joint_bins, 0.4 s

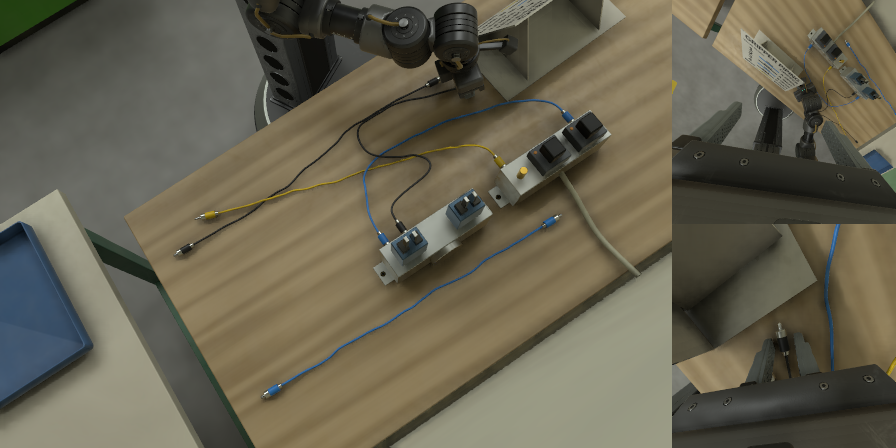R joints -4 -6 -9 102 -20 -89 -17, 402 -115 14, 15 15 -98, 71 -71 0, 28. L joints 147 -3 -122 93 -49 55 -169, 457 1 571, 0 0 -100, 0 -100 0, 110. Torso joints 941. Base. Camera 535 -691 1111, -19 18 -96, 87 48 -8

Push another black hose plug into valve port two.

128 128 128 128 128 128 128 0 128 128 128 128 128 128 128 255 128 128 128 128
